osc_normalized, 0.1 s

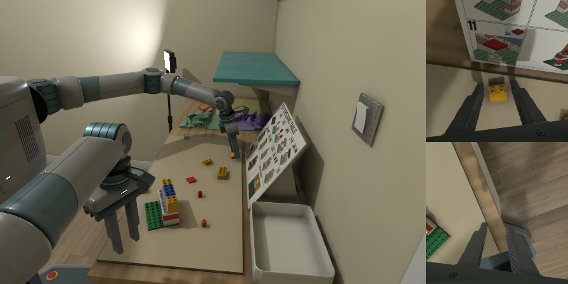R 465 -192 907, 0 1 -100, -58 -82 -1, 36. L 772 426 812, 24 5 -97, 19 -98 0, 52. Base. Camera 658 -642 1384, 1 90 -44, 100 0 2

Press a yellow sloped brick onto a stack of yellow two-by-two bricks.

[0.002, -0.002, -0.005, 0.000, 0.000, 0.000, 0.44, -0.014, -0.001, 0.034, -0.019, 0.098, 0.000, 0.19, 0.000, 0.000, 0.000]
